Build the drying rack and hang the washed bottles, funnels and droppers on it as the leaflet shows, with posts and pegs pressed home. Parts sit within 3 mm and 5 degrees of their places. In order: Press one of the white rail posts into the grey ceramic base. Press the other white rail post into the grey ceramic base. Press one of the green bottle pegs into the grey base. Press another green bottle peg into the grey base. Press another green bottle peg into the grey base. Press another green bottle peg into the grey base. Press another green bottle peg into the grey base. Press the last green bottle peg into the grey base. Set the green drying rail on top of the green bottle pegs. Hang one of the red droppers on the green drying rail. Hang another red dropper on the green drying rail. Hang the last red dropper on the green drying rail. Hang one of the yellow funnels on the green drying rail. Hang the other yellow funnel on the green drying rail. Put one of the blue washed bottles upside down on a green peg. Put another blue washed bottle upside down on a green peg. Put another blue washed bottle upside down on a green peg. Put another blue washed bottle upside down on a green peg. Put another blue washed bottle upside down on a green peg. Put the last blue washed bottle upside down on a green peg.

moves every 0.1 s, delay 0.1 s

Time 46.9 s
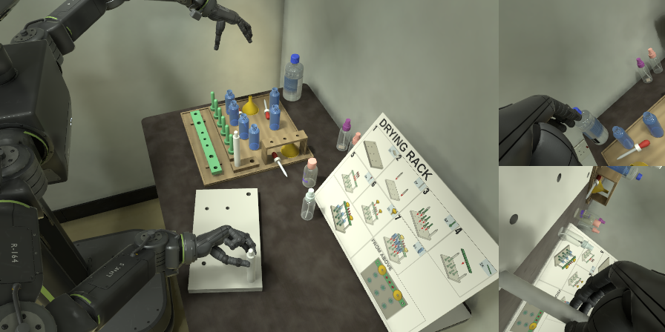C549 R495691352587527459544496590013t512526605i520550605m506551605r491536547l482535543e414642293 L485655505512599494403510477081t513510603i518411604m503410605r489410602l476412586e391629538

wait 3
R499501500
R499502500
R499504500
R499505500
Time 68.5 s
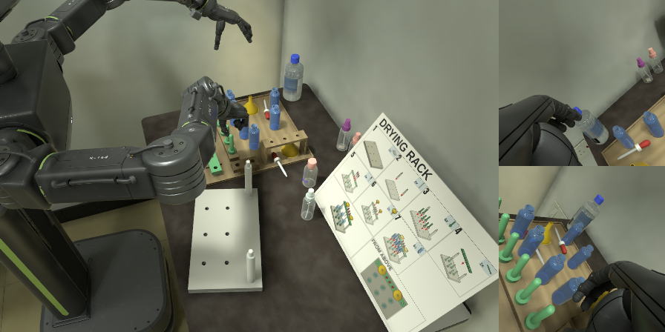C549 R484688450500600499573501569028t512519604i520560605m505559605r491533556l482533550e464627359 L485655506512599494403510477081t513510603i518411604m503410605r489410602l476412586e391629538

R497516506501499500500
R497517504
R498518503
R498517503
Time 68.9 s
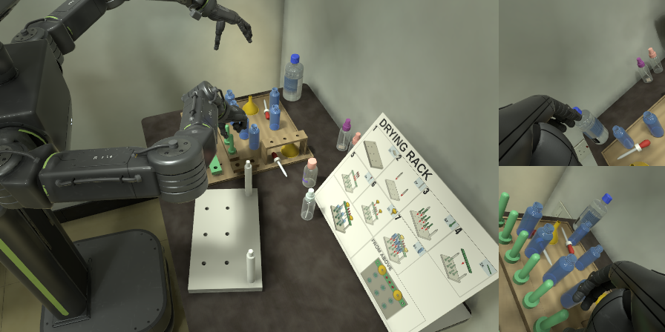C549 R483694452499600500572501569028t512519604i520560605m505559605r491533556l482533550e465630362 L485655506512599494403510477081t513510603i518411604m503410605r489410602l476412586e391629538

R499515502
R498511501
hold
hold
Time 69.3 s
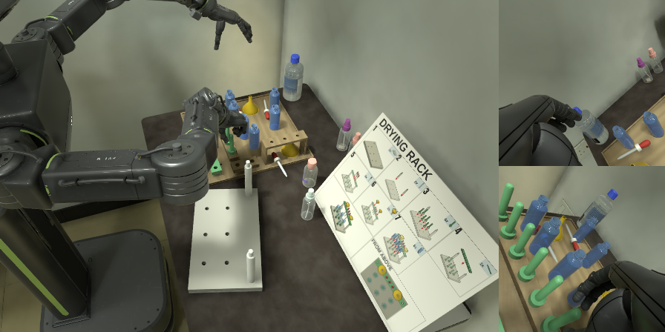C549 R483699453500600500572500569028t512519604i520560605m505559605r491533556l482533550e465634363 L485655506512599494403510477081t513510603i518411604m503410605r489410602l476412586e391629538

R499500499
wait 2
Rt500505500i500496500m500496500
hold
Ri500496500m500496500
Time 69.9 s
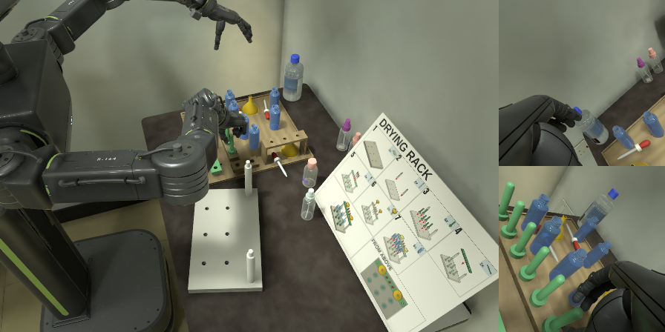C549 R483699453500600500572500569024t513521604i520558605m505557605r491533556l482533550e465634364 L485655506512599494403510477081t513510603i518411604m503410605r489410602l476412586e391629538

Rt500504500i500496500m500496500
Ri500496500m500496500
Rt500504500i500496500m500496500
Rt500504500i500496500m500496500
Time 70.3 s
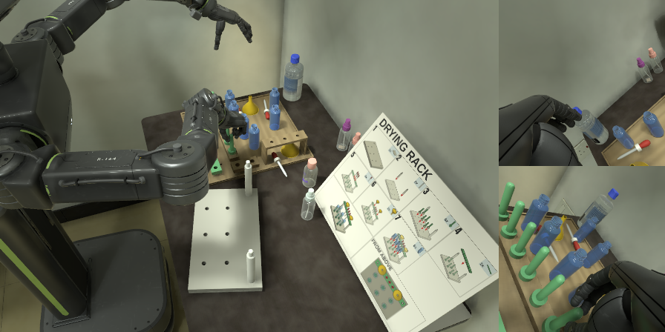C549 R483699453500600500572500569014t513526604i520553605m505552605r491533556l482533550e465634364 L485655506512599494403510477081t513510603i518411604m503410605r489410602l476412586e391629538

Rt500504500i500496500m500496500
Rt500504500i500495500m500496500
Rt500501500i499497500m500496500
Rt500499500i499501500m500495500
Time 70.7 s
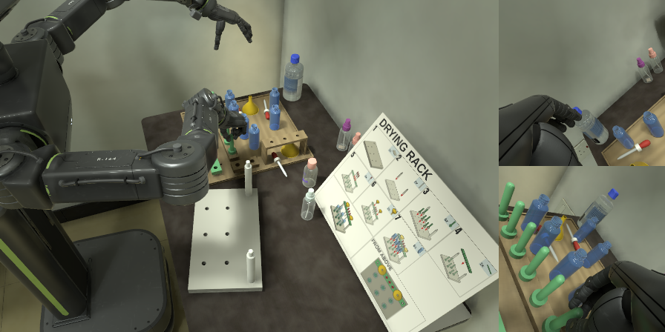C549 R483699453500600500572500569007t513529605i521549606m505548605r491533556l482533550e465634364 L485655506512599494403510477081t513510603i518411604m503410605r489410602l476412586e391629538

Rt500503499i499498499m500500499
Rt501509498i499496499m500499499r500500499l500500499
Rt501512497i499494499m500498499r500500497l501500498
Rt501510497
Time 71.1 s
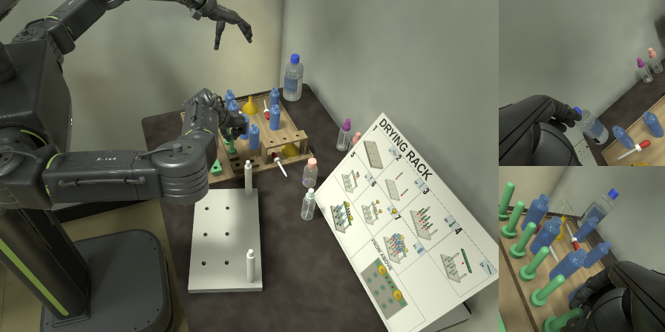C549 R483699453500600500572500569006t512530605i520549606m506547605r491533555l482533549e465634364 L485655506512599494403510477081t513510603i518411604m503410605r489410602l476412586e391629538

Ri499494498m499496498r500500497l501500498
Ri499493497l501500498
Rr500500498
Rr500500498l500500498
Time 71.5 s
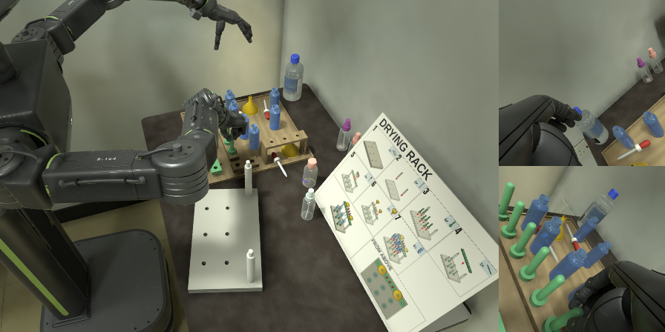C549 R483699453500600500572500569005t512530604i520549606m505546605r491533552l483533547e465634364 L485655506512599494403510477081t513510603i518411604m503410605r489410602l476412586e391629538

R499496499t502510497r500500498
R499493499r500500498l500500498
R500489499r500501498l500501498
R500488499i498493498e499490501
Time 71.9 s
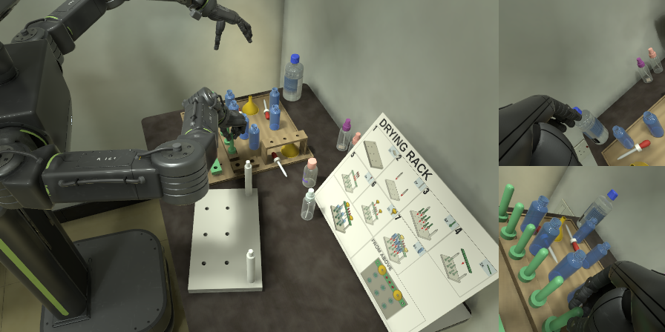C549 R483698453500600500572500569004t512531604i520549605m505545604r492533549l482533545e465634363 L485655506512599494403510477081t513510603i518411604m503410605r489410602l476412586e391629538

R499489498r500501499e499490500
R499490498t502510497r500501499l500501499e499492500
Ri498492497e500497500
hold
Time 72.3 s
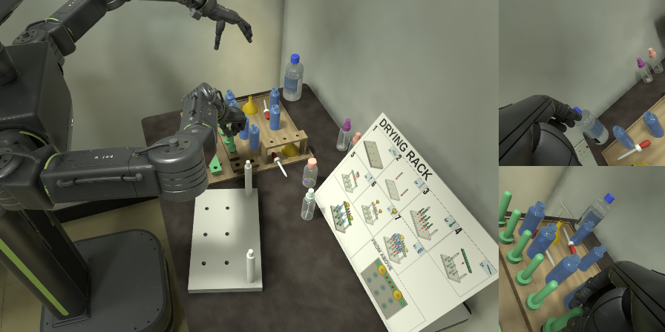C549 R483694453500600500572500569004t512531604i520549606m505545604r492535548l482534543e465631363 L485655506512599494403510477081t513510603i518411604m503410605r489410602l476412586e391630538

Rt502511496i499491497r500501499l500501500
hold
Rr500501499
hold
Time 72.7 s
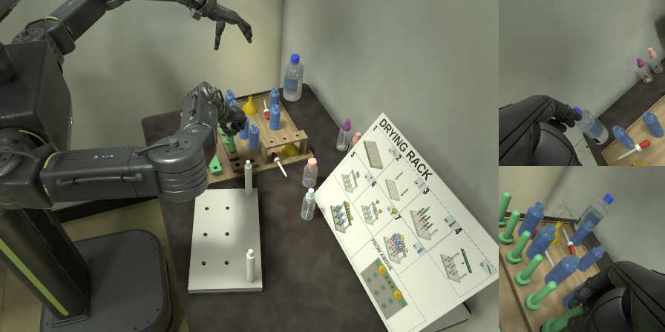C549 R483694453500600500572500569003t512532604i521549606m505545604r492536547l481535543e465630363 L485655506512599494403510477081t513510603i518411604m503410605r489410602l476412586e391629538

hold
Ri497490496
hold
hold
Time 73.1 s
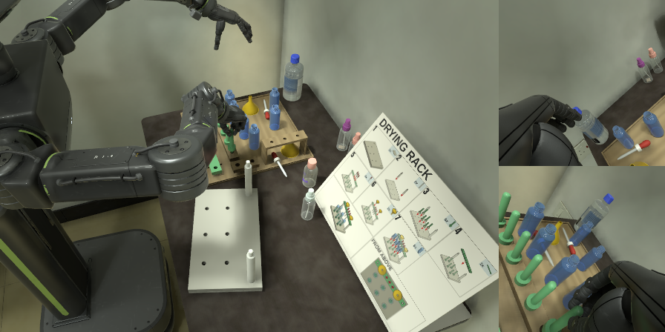C549 R483694453500600500572500569003t512532604i521549606m505545604r492536547l481535543e465630363 L485655506512599494403510477081t513510603i518411604m503410605r489410602l476412586e391629538

hold
hold
hold
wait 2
R497498494
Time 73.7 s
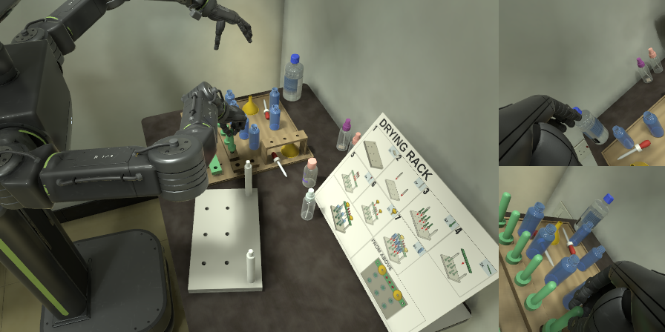C549 R483694453500600500572500569003t512531604i520549606m505545604r492536547l481535543e465630363 L485655506512599494403510477081t513510603i518411604m503410605r489410602l476412586e391629538

R495497489
R493496480t504511497
R490495471501499500500
R487493461
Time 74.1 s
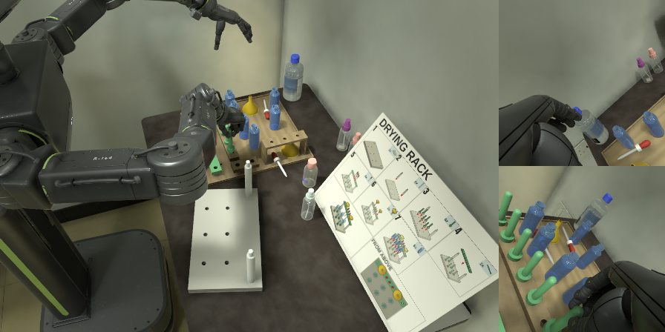C549 R482693450500600500572500569003t512531604i520549606m505545604r492536547l481535543e465630360 L485655506512599493403510477081t513510603i518411604m503410605r489410602l476412586e391629538

R483492453502498500500
R482492447t503511496i497489496m501499500e486494446
R482493443502498500500e481495441
R486494441502498500500
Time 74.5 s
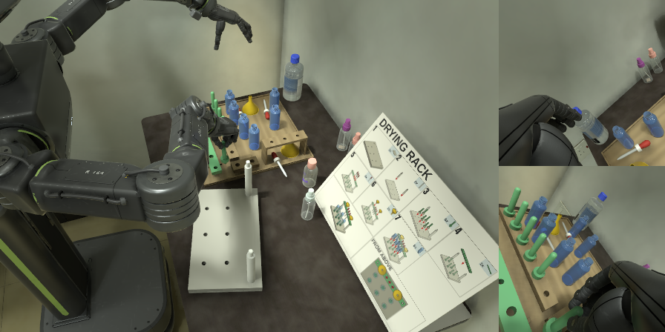C549 R477691436500600502571498570003t512531604i520549606m505545604r492536547l481535543e462629345 L485655506512599493403510477081t513510603i518411604m503410605r489410602l476412586e391630538

R490495439502497501500
R494497438502497501500
R498498438502497501500
R501499437502497500500
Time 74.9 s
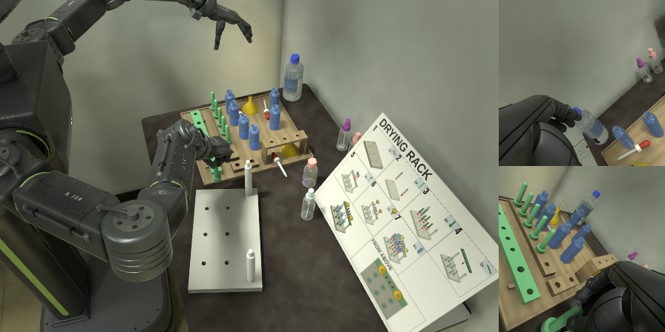C549 R474689416500600505569496572003t513531604i519550606m505544604r492536547l481535543e452629323 L485655505512599494403510477081t513510603i518411604m503410605r489410602l476412586e391630538

R503500437502497500500e450507449
R505502440502498500500e450508455
R507503443502498500500t501511496i499489496m500501500e452510463
R508503446e456511470
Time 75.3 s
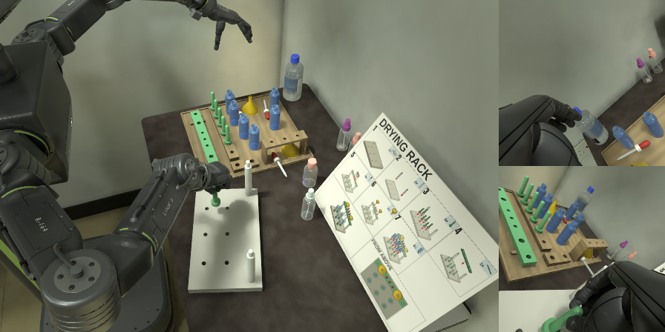C549 R475689396500600508566494574004t513531604i519550606m505544604r492536547l481535543e436632305 L485655505512599494403510477081t513510603i518411604m503410605r489410602l476412586e391630538

R510504448
R510504449
R510504451t503509497i497489496m500498500
R509503454
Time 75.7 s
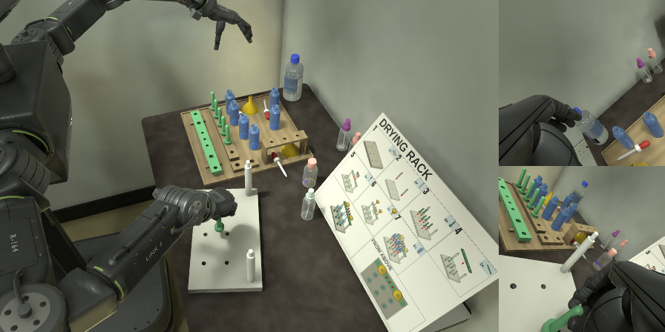C549 R478691378500600509566493575003t512532604i521549606m505546605r492536547l481535543e421636295 L485655505512599494403510477081t513510603i518411604m503410605r489410602l476412586e391629538

R508503460
R506503469
R504505478
R502506488
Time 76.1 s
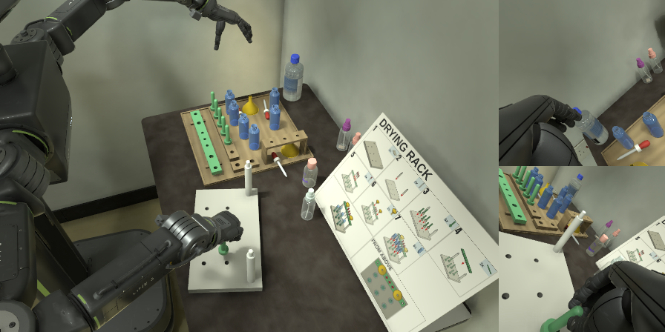C549 R481692364500600509566493575003t512531604i521549606m505545605r492536547l481535543e413639292 L485655505512599494403510477081t513510603i518411604m503410605r489410602l476412586e391629538

R500507494
R499505498
hold
hold
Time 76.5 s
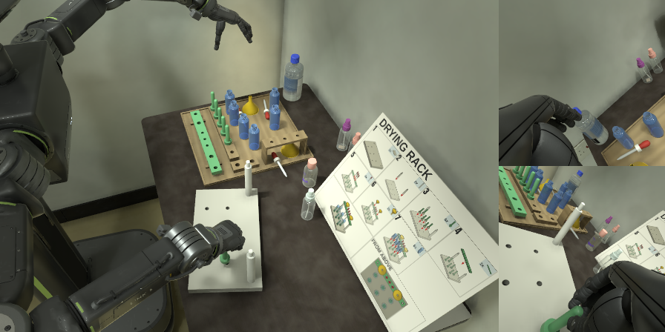C549 R482694361500600509566493575003t512531604i521549606m505545605r492536547l481535543e411639291 L485655505512599494403510477081t513510603i518411604m503410605r489410602l476412586e391629538

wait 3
R499499501
R499499502
hold
hold
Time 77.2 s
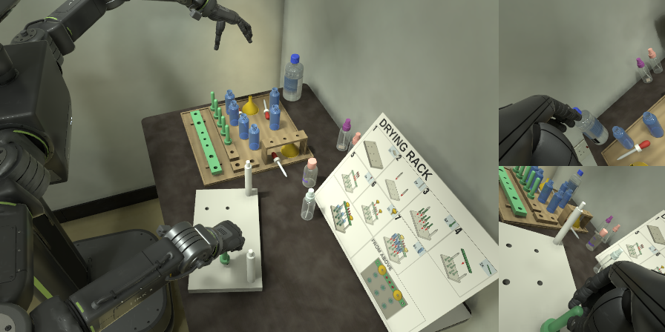C549 R482695361500600509566493575003t512531604i521549606m505545605r492536547l481535543e412639291 L485655505512599494403510477081t513510603i518411604m503410605r489410602l476412586e391629538

hold
R500501501500500498500
R500502501499500496500
R500502502499500496500
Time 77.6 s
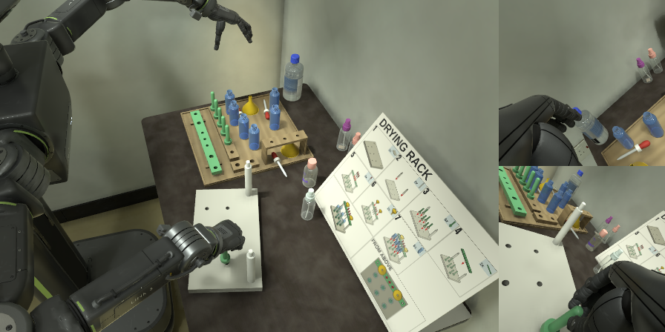C549 R482695361501600509566492575003t512531604i521549606m505545605r492536547l481535543e412639291 L485655505512599494403510477081t513510603i518411604m503410605r489410602l476412586e391629538

R499502501
hold
R499501501
R499501500
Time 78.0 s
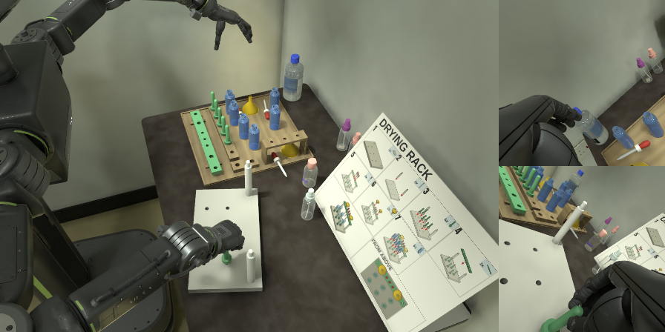C549 R482696362504600508565491575003t512531604i521549606m505545605r492536547l481535543e412639291 L485655505512599494403510477081t513510603i518411604m503410605r489410602l476412586e391629538

R499502500
R499502500
R499503500
hold
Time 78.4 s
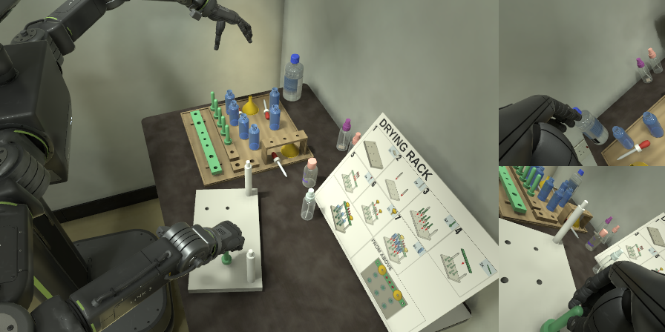C549 R482696362504600508565491575003t512531604i521549606m505545605r492536547l481535543e412639291 L485655505512599494403510477081t513510603i518411604m503410605r489410602l476412586e391629538

hold
hold
R499502499
R499503499t504510497
R499505499
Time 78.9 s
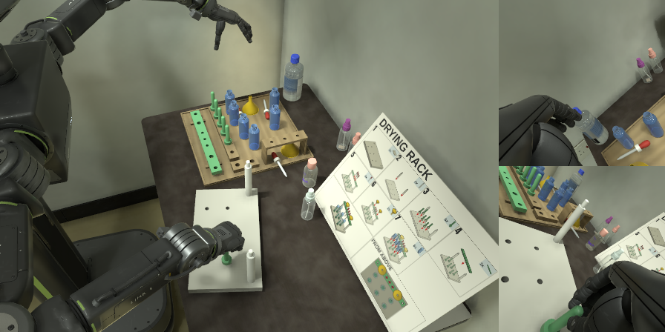C549 R482697361504600508565491575003t512531604i521549606m505545605r492536547l481535543e412639291 L485655505512599494403510477081t513510603i518411604m503410605r489410602l476412586e391629538

R498506499
R498506499
R498507500
R499508500
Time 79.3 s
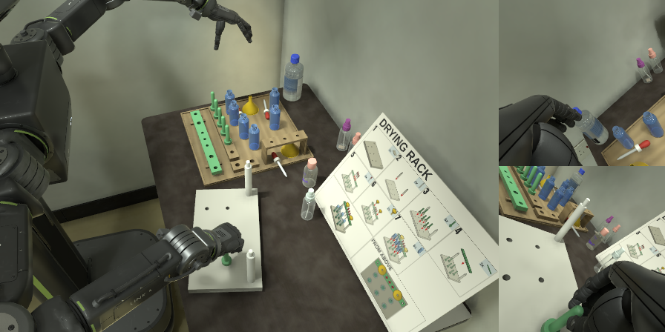C549 R482698361504600508565491575003t513531604i521549606m505545605r492536547l481535543e412639291 L484655505512599494403510477081t513510603i518411604m503410605r489410602l476412586e391629538

R499508500
R499508500
R499506500
R499506499
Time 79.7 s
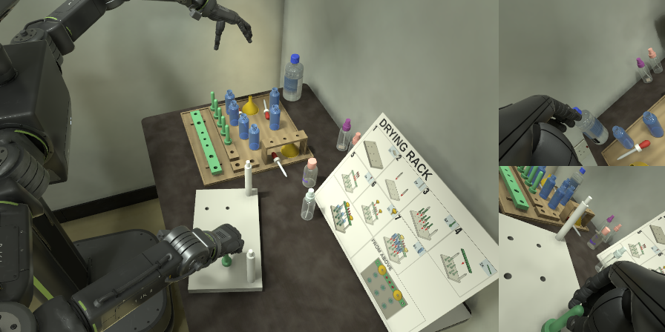C549 R482699362504600508565491575003t513531604i521549606m505545605r492536547l481535543e412639292 L484655505512599494403510477081t513510603i518411604m503410605r489410602l476412586e391629538

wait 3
R499503499
R499500499
R500499499
R500497500
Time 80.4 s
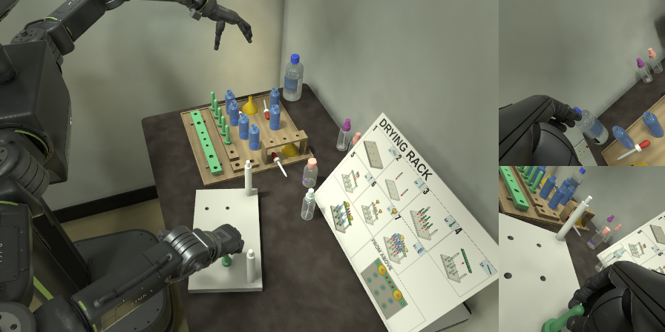C549 R482699361504600508565491575003t513531604i521549606m505545605r492536547l481535543e412639292 L485655505512599494403510477081t513510603i518411604m503410605r489410602l476412586e391630538

R499497500
R499497500
R499497500
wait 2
Rt501505499i498494498
Rt500501500i500499500m500500499
Rt500499500i500501500m500501500
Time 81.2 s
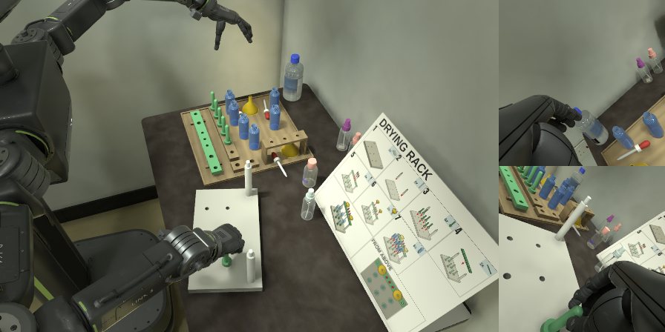C549 R482699361504600508565491575004t513530605i521549606m505545605r492536547l481535543e412639292 L485655505512599494403510477081t513510603i518411604m503410605r489410602l476412586e391629538

Rt500499500i500502500m500502500
Rt500498499i500502499m500503500
Rt500497499i500502499m500504500
Rt500492500i499507500m500512500r500499503l501498502
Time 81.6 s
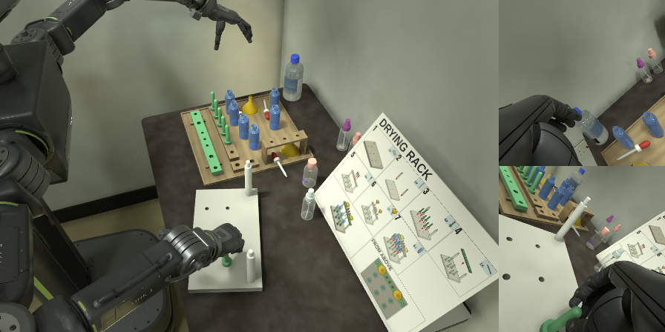C549 R482698361504600508565491575009t513528604i521552606m505547605r492536547l481535543e412639292 L485655505512599494403510477081t513510603i518411604m503410605r489410602l476412586e391629538

Rt500491500i499508500m500512500l500499502
Rr500498505l500498504
Rr500500504l500500503
Rr500500502l500500502
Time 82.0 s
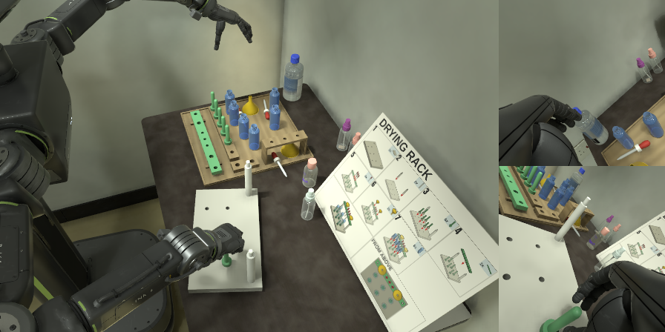C549 R482698361504600508565491575027t513520604i520559606m505559605r492534551l482533546e412639292 L485655505512599494403510477081t513510603i518411604m503410605r489410602l476412586e391629538

Rr500500502l500500501
R499497500l500500501
R499492500r500499503l501499503
R498486500
R498479501
